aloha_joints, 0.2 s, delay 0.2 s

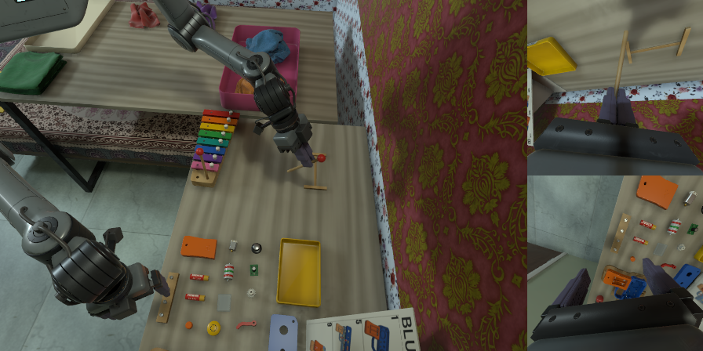R joints 28 -15 -26 66 1 -97 29, 533 31 975, 0 0 -100, 0 100 0, 94. L joints -25 15 29 114 -28 -62 48, 360 513 964, 44 33 -84, -57 82 2, 6. Torso joints 600. Base. Camera 748 212 1618, -50 22 -84, 41 91 0
[-0.444, 0.265, 0.508, 1.995, -0.487, -1.078, 0.844, 0.07, 0.490, -0.260, -0.450, 1.145, 0.014, -1.696, 0.501, 1.00, 0.600, 0.000, 0.000, 0.000]

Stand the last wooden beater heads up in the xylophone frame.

[-0.724, 0.323, 0.163, 2.143, 0.397, -0.801, 0.496, 0.00, 0.490, -0.258, -0.451, 1.149, 0.014, -1.698, 0.501, 1.00, 0.599, 0.000, 0.000, 0.000]
